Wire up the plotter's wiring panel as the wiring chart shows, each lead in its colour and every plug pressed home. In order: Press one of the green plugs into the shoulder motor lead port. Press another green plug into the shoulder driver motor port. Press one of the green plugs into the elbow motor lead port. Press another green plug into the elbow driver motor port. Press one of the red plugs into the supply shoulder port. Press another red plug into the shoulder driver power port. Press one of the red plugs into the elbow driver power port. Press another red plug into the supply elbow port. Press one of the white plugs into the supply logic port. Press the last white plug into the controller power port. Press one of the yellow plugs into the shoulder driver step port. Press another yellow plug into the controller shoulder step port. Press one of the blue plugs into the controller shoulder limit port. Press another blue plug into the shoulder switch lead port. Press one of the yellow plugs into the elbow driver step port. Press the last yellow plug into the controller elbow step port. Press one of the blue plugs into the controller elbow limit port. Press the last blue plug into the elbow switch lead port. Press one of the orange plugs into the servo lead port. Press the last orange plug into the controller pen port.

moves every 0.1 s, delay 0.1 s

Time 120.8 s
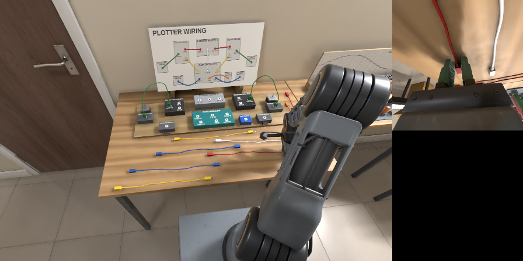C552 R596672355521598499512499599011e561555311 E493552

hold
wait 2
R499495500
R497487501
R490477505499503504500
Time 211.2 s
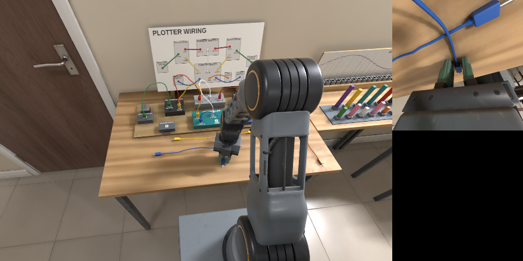C552 R528672348495598481597500477020e533551312 E493552

hold
hold
R500500500500500500479
hold
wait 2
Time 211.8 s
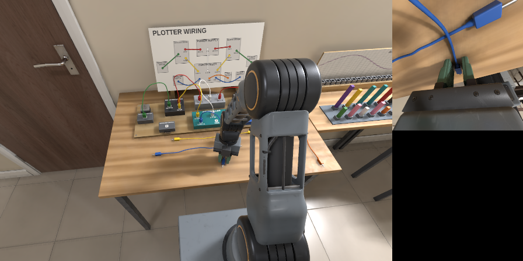C552 R528672349495598481597500477017e533552312 E493552

hold
hold
hold
hold
R499493501
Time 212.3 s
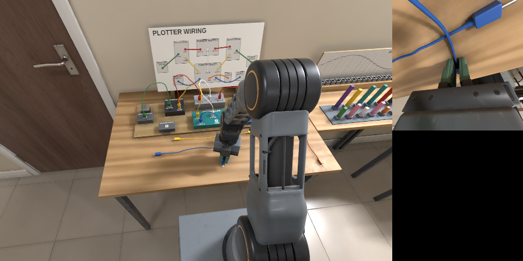C552 R528672349495598481597500477010e533552312 E493552

R496486502500500499500
R488475505498500496500
R478468508496500491500
R465468512497500483500
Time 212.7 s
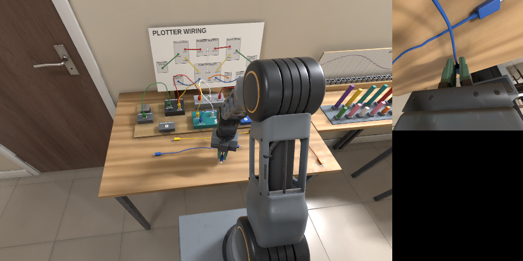C552 R523662351502598478597493477010e530548307 E493552

R454472514498500477500
R447479516502501474500
R445485517507501473500
R443490518512501474500
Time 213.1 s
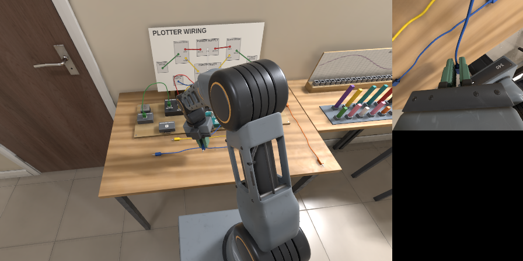C552 R499652358540590482586456474010e514553308 E493552

R443493518516500476500
R446495518520499478500
R452496517523499481500
R459496517525498484500
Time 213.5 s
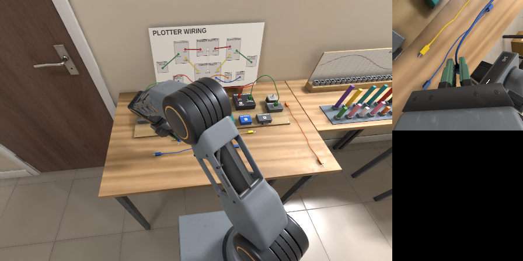C552 R479649364564577504572443461010e495565310 E493552

R465497517527497487500
R471497517528496489500
R476497517529496492500
R481497516530494495500
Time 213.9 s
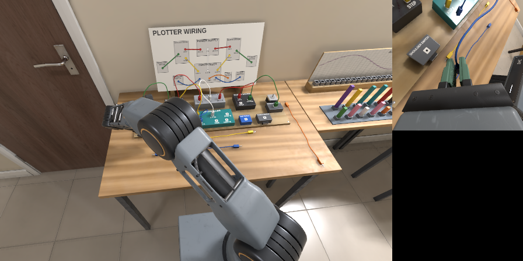C552 R465647372574555538565454439010e484575308 E493552

R485497516530493498500
R490498516530492500500
R495499516529492502500
R500499515528491504500
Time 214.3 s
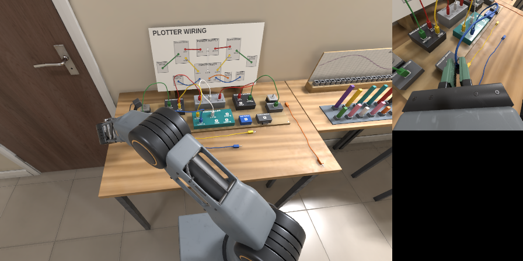C552 R461646379569533565572483433010e481578306 E493552

R506500516525491505500
R512506519516493504500
R515512520508497502500
R511515514
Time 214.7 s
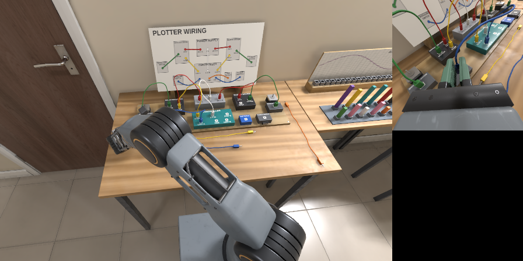C552 R466650387562521576577500437010e482580309 E493552

R505513506
R501507501
R501502500500499500500
hold
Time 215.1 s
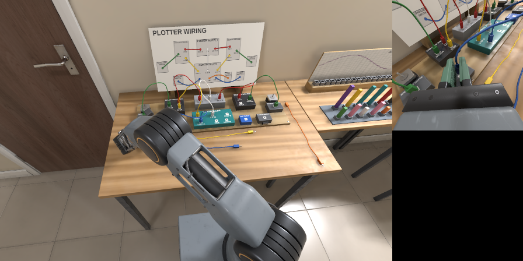C552 R467653387562521576578500437010e482582311 E493552

hold
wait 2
R499501500
R499503500
R500505500
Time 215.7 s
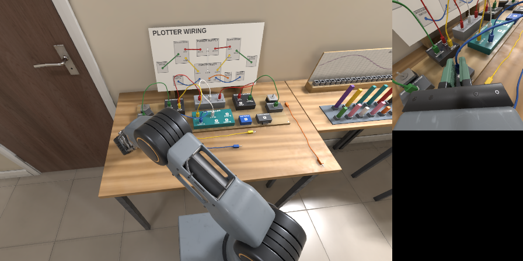C552 R466653387561521576578500437010e481583311 E493552

R500505500
R500506500
R500506500
R500508500499500501500
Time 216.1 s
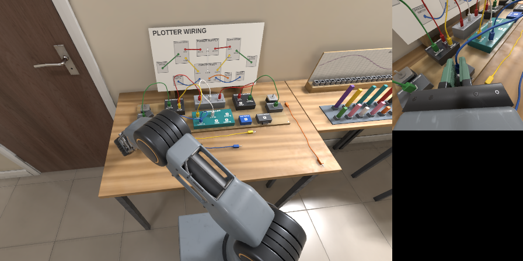C552 R466655388561520576578500437010e481584311 E493552

R500508501
R500507501
R500508501
R500510501499500501500
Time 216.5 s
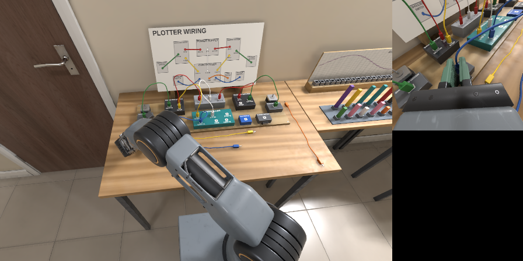C552 R466657388562520576578501437010e480585312 E493552

R500511501498500502500
R500511501
R500512501497499502500
hold
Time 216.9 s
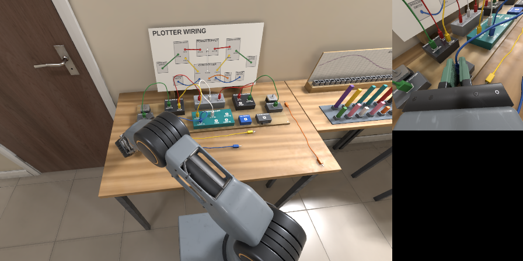C551 R466658388562521576578501437010e480586312 E493552

hold
R500506501498500501500
R501501500499501500513
R501500500500501500500
hold
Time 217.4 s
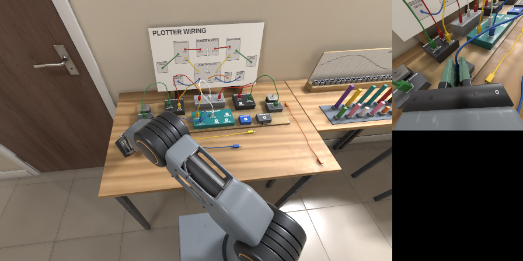C552 R467657387562521575577500436010e480586311 E493552

hold
hold
hold
R499499499
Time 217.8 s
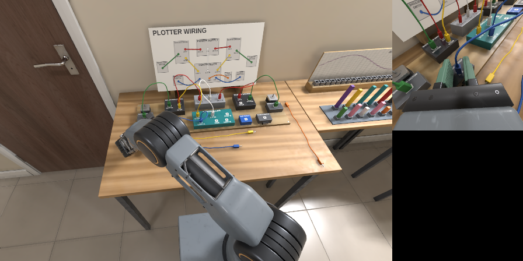C552 R467658387562521575577501436023e480586312 E493552

R496498495
R491496489499500500500
R485489480496503502500
R481482474491507504500
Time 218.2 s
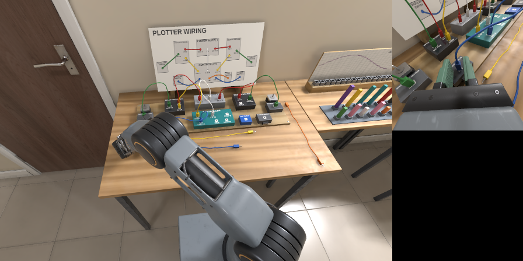C552 R463655383563524574576500435023e479584308 E493552

R484477472482514509500
R491477472473519514500
R500482467470521519500
R509490460472520523500
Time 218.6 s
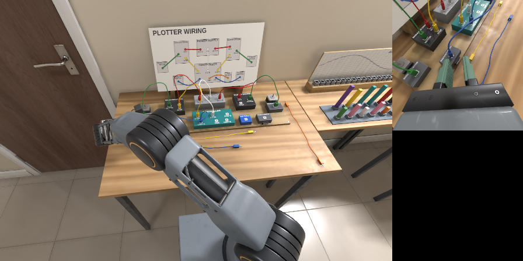C552 R459647370570557544560488421023e482574304 E493552

R518498452475520527500
R525504448478520529500
R528507458482520532500
R527508475486520534500
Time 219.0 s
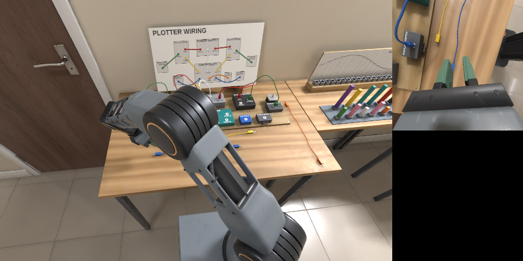C552 R469648349539592501541484410023e498556300 E494552

R525508506491520535500
R522509533496520533500
R519511551501519529500
R515516555503517524500
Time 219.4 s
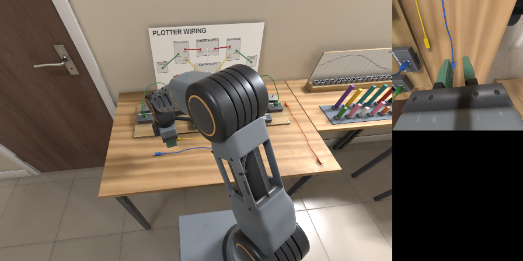C552 R478652364493600493520495402023e513551305 E493552

R511522545504513517500
R508526530503509511500
R504522514502505505500
R502516505
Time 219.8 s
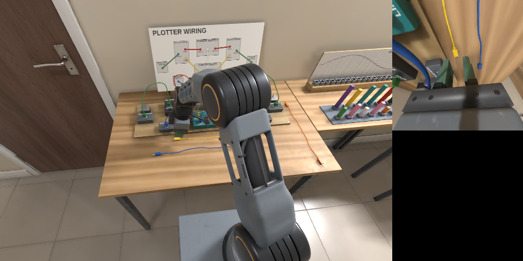C552 R481662375479598498509500400023e516558315 E493552

R500509501
hold
hold
hold
R500506500500500500497
